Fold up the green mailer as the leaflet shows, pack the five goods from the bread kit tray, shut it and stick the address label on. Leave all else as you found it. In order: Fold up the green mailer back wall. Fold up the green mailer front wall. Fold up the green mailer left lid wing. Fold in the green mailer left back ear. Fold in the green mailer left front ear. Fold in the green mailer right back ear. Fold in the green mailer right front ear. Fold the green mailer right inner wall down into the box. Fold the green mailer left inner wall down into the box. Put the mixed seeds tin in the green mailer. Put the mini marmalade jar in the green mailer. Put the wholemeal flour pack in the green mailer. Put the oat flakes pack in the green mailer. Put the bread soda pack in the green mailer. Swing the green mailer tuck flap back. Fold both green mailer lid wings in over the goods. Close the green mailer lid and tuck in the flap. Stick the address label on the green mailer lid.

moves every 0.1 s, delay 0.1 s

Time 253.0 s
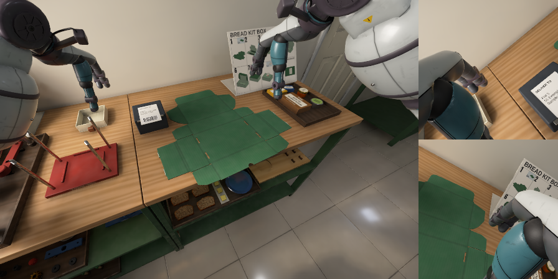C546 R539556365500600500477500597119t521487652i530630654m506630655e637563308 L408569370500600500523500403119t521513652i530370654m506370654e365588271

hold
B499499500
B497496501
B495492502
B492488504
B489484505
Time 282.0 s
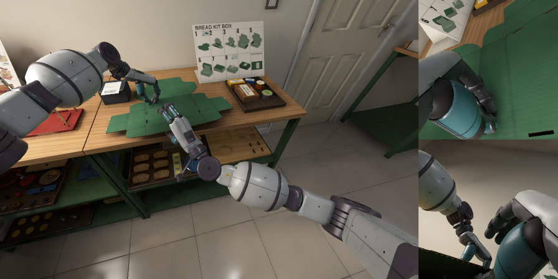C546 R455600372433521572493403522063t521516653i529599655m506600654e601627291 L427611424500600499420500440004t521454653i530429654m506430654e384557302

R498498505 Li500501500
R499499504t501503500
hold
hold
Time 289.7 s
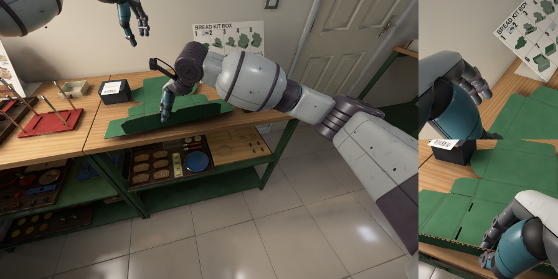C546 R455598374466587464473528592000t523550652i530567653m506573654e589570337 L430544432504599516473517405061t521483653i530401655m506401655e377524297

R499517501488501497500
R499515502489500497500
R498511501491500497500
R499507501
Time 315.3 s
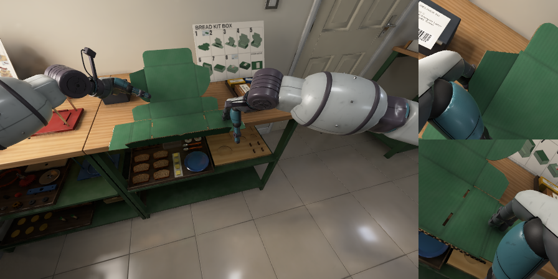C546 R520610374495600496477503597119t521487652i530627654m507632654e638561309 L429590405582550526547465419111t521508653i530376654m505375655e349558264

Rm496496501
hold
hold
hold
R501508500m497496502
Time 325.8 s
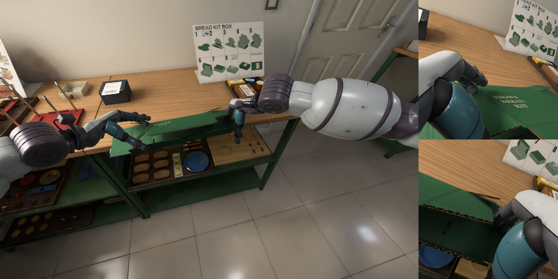C546 R521611375481598497478498598119t521487652i530627654m505631654e643562303 L441597353580557517521499402119t521513652i530370653m504373655e335563226

Lm499503501
Rm498493502
Lm499502501
L501503503
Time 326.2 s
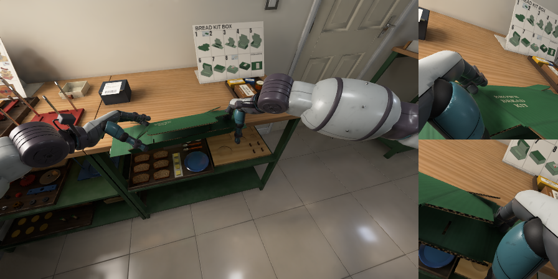C546 R521611375481598497478499598119t521487652i530627654m505631654e643562303 L441597353580557517521499402119t521513652i530370653m505372655e335563226

L499498507498502498500m499501500
L497492514498503497500m500501500
L495486521499504496500m499500500
L494482527499505495500m500499500e502493518
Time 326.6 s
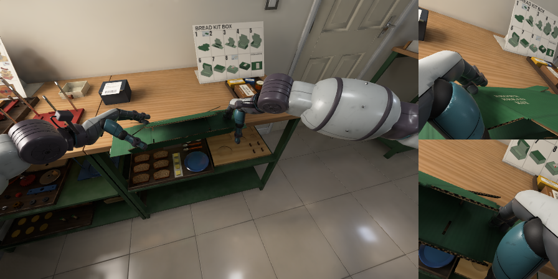C546 R521611375482598497478499598119t521487652i530627654m506631654e643562303 L440594356582555515519498402119t521513652i530370653m505373655e335562229

Rm498493503 L491481531499506495500
L488482534499506494500m501499500
L486486536499506495500m501499500
L484490538498505495500m501499500
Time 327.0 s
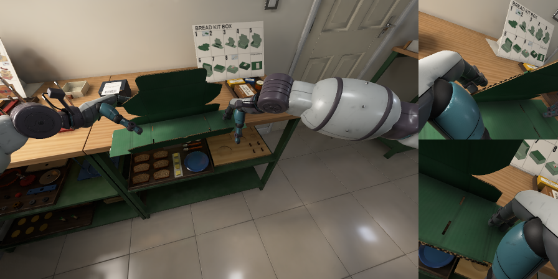C546 R521611375482598497478499598119t521487652i530627654m506631654e643561303 L437586367587549508511496401119t521513652i530370653m505371655e338563238

L485495538497503496500
L486501538497501498500e512506527
L488504535498499500500
L490505530498497501500
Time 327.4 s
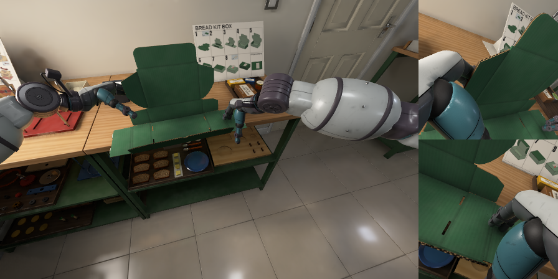C546 R521611375482598497478499598119t521487652i530627654m506630654e643561303 L432584379589546502506492400119t521513652i530370653m506371655e342566246

L493505521
L496503513
L499503506
hold
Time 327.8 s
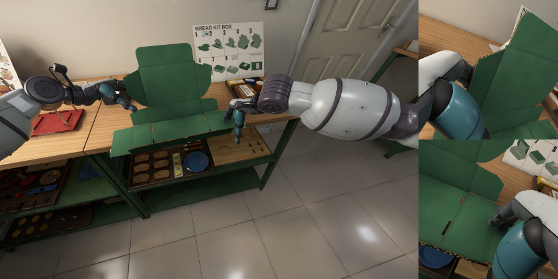C546 R521611375482598497478499598119t521487652i530627654m506630654e643562303 L428585388588546503509491401119t521513652i530370653m506371655e345567252

hold
hold
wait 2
L500502503
L500503503
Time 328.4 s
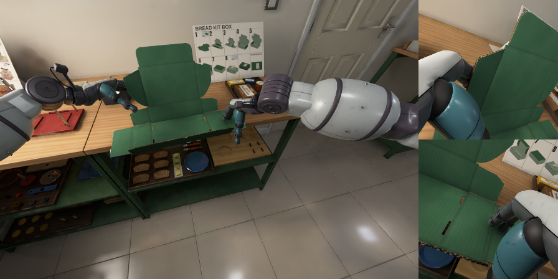C546 R521611375481598497478499598119t521487652i530627654m506630654e643562303 L428586388588547504509491401119t521513652i530370653m506371655e345567252

hold
Rm498493503
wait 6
Rm498493502
hold
hold
hold
hold
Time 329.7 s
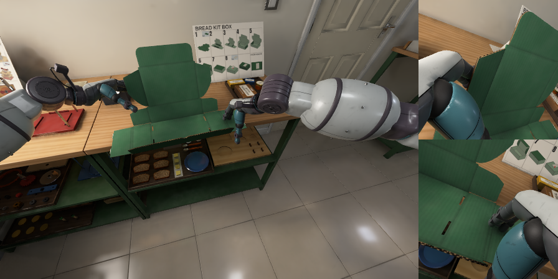C546 R521611375481598497478498598119t521487652i530627654m506630654e643562303 L428586388588547504509491401119t521513652i530370653m506371655e345568252

hold
hold
hold
hold
hold
Rm498494502
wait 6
Rm498493503
hold
hold
hold
hold
R500514499 L499503502500499501500
R498512499491499499500 L497504502t500498501i500503501m500502500
R493506497491497497500 L493508501500499502500
R486501495491495495500 L488512500501498504500t500495501i500504501m500501499
R472499491492495495500 L483516498502497506500i500504501m500503500
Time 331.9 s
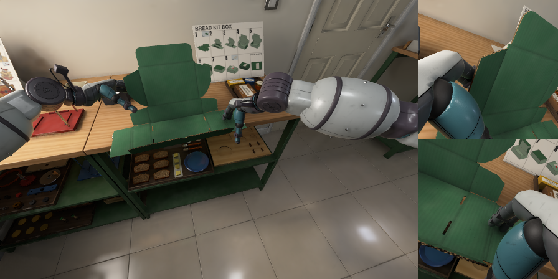C546 R520610374484599495476501597119t521486652i530627654m503631655e641561306 L426588388587549505510491401119t521512652i530372654m506372655e344567251

R459499488494496495500m502494501 L480516496503496506500t500496501m500501500
R451501485496497496500 L480519494502496507500t500488503i499508502m500504501
R450502485497498497500m503499500e459510534 L483521495502496507500t500498500i499500500m500502500e493494488
R450501484498499497500m502501500 L491521495501496507500t500497499i500498499m500505499
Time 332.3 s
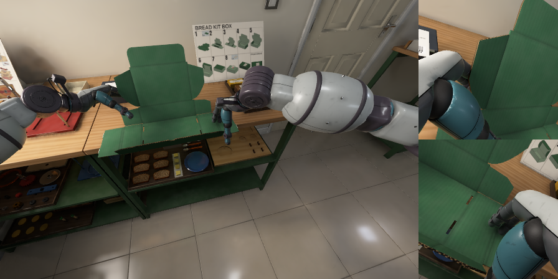C546 R505609369490599490472507596119t521487652i530627654m504624656e627565317 L419595386582556511516496401107t521504654i530379656m506375655e341566245

R451500484499500497500m502503499 L500520495501496507500t500498499m500508500
R450500484500499497500m502503499e452507529 L505520494500496507500t500494500m500510500
R452500486m501504499 L505520495500496506500t500495499i500499500m500511500
R456503489500499498500m500503499 L505517495500496505500t500497498m500511500
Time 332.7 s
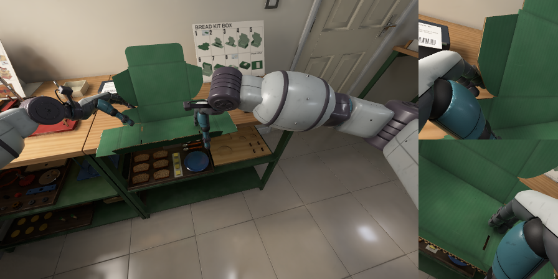C546 R486609363494599489472508596119t521486652i530627654m506627655e609568328 L418603384576563516522498402099t522499655i530375654m506384655e340563243

R463507492500500498500 L506515496500497505500t500495499m500505500
R473510496e473506510 L504510497t500496500m500505500
R483513497m501501500 L502506499t500495500
R492513498 Lt500495500
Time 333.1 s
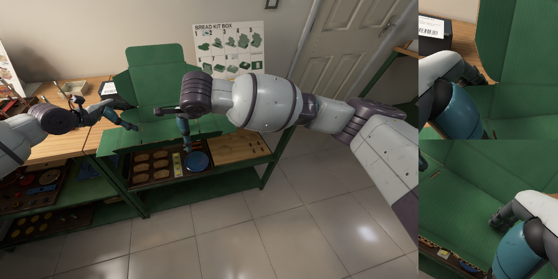C546 R474610361496599491472508596119t521486652i530627654m504630654e599570333 L420608383572567519525500403091t522495653i530374655m506392655e340564243

R496512498
Rm504501502 Lt500496500i500504501m500502500
Rm505501502 Lt500488500i500511502m500505499
Lt500499500i500503500m500501500
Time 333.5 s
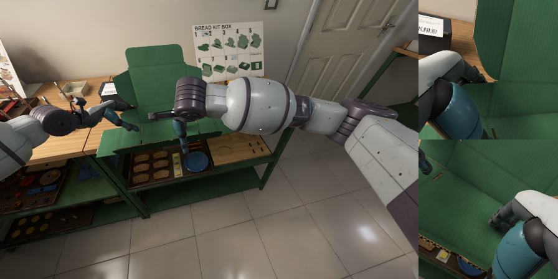C546 R472611361496600494473505596119t521486652i530627654m503630653e596571334 L420608383572567519525500403083t522489653i530376655m506395655e340564243

Rm506502502 Lt500502500i500503499m500499500
Rm506501502 Li500502499
Rm506501502 Li500508499
Rm506501502 Li500510500m500499500
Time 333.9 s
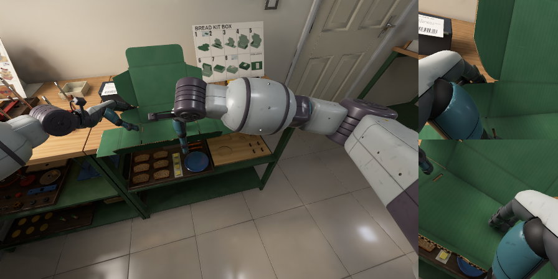C546 R472611361496600495473504596119t521486652i530627654m505631654e596571334 L420608383572567519525500403079t521489653i530383655m506395654e340564243

L498502501i500510500
Lt500490500i500503501m500503500
Lt500501500i500499500m500499500
Lt500502500i500502500m500499500
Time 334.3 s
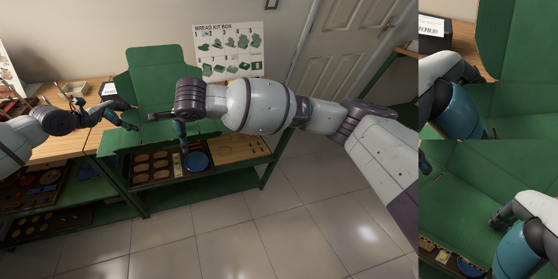C546 R472611361496600495473504596119t521486652i530627654m507631655e596571334 L419608383572567519525500403071t521485653i530392655m506396654e340564243

Rm504499501 Lt500505500i500503499
Rm503499501
hold
Rm502498502
R499512499
hold
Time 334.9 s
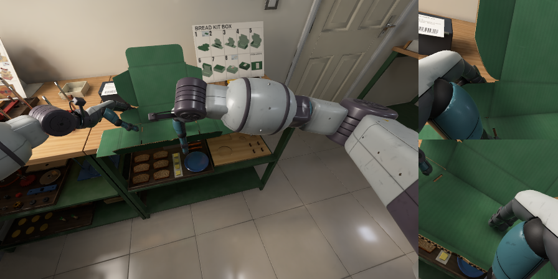C546 R472611361495600495473504596119t521486652i530627654m507632654e596571334 L419608383572567519525500403074t521489653i530395654m506394654e340564243

hold
hold
Rm502497501
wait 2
R499512499
Rm502497502
Rm502496502
Rt501500500
Rm502496502
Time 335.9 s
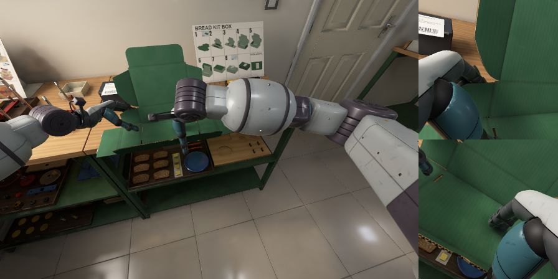C546 R471611361495600495473503596119t522486652i530627654m506631654e596571334 L419608383572567519525500403074t521489653i530395654m506394654e340564243

hold
hold
Rm502495502
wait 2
R500512499 L498502502
Rm502495503 L496502502
L492502501500501500500
L488502500
L483501499500502500500
